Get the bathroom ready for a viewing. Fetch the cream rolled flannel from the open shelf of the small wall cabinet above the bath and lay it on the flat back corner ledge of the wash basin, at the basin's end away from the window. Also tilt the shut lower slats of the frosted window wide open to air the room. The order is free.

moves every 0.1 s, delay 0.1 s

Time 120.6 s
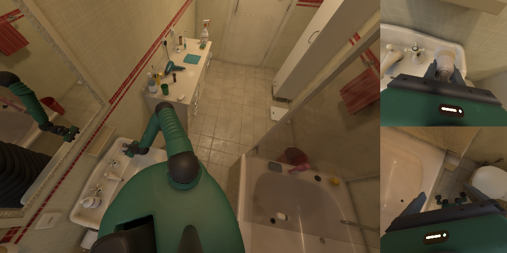C559 R537720108506598483406500466110e543576124 L380739346429564527535499594035e470634354 E575558

L500499500
hold
L495503502500499502500
L486509506502498506500
L478515509503498509500
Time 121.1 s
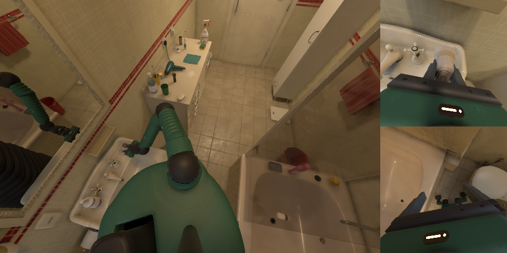C559 R537720108506598483406500466110e543576125 L378740347427563527534500594035e470635353 E575558

L474519510503498510500
L474521509503498509500
L478522507503498508500
L484520504502499506500
L490519503501499504500
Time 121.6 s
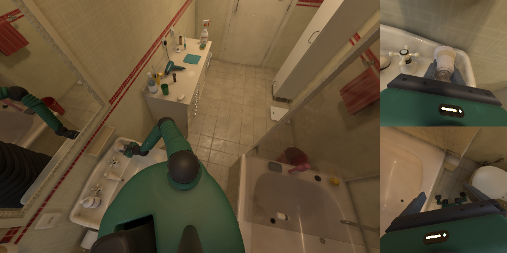C559 R537720108506598483406500466110e543576124 L366751352417549527531500595035e469655345 E575558

L494517503e498522485
L497516501
L499512500
hold
hold
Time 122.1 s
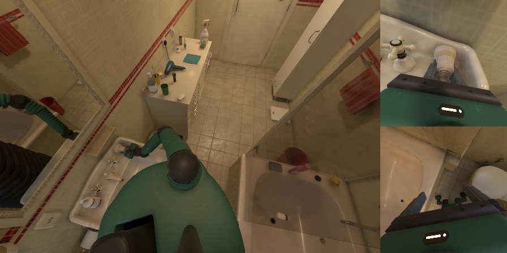C559 R537720108506598483406500466110e543575125 L363759353416547527531500595035e467665338 E575558

hold
hold
hold
L499499499
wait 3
L500499500500500500540
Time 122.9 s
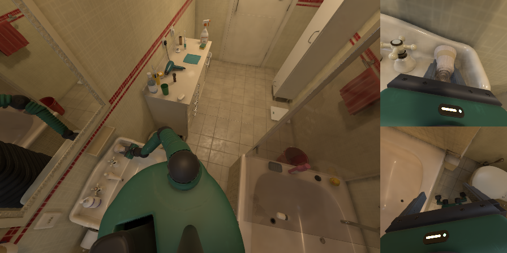C559 R537720108506598483406500466110e543576125 L363759353416547527531500595035e467665338 E575558

L500499500500500500540
L500499500500500500540
L500499501500500500528
hold
hold
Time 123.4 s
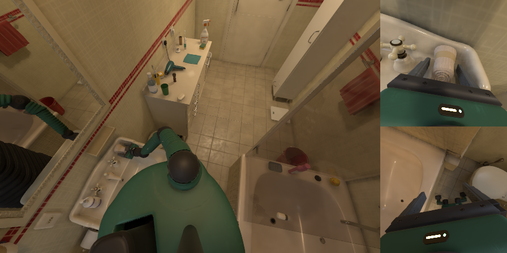C559 R537720108506598483406500466110e543576125 L362759353416547527531500595079e467665337 E575558

L506494498
L516487495
L524482494
L528478493500500499500
L530475491499501497503
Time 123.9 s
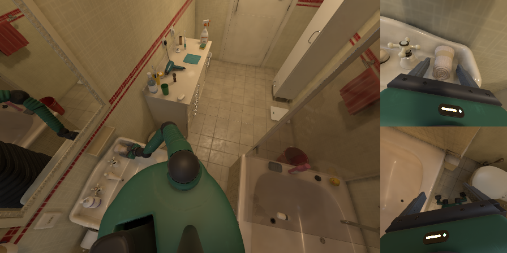C559 R537720108506598483406500466110e543576125 L370754351416547527531500595079e472661343 E575558

L531473489498501494500
L531471488497501492506
L531469489496501491500
L529471490497501491500
L524477492497501492500
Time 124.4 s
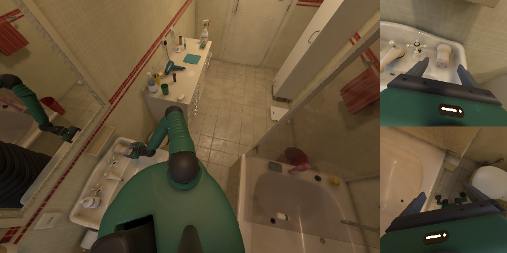C559 R537720108506598483406500466110e543576125 L386739345424559526533500594086e480642354 E575558

L516486495498501494500
L507493498
L501498500500500499505
hold
L500499501500500500497
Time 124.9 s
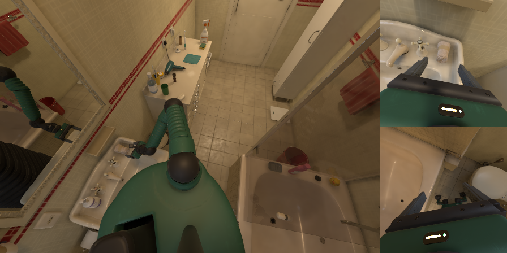C559 R537720108506598483406500466110e543576125 L392734343428565526534500594091e480631357 E575558

hold
hold
hold
hold
hold
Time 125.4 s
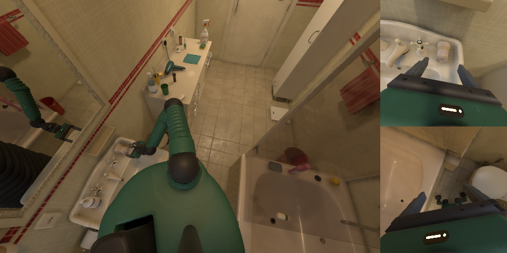C559 R537720108506598483406500466110e543576125 L392734343428564526534500594088e480631357 E575558

hold
hold
hold
hold
hold
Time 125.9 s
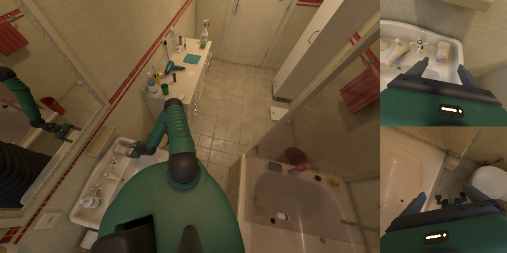C559 R537720108506598483406500466110e543576125 L392734343428564526534500594088e480631357 E575558

done
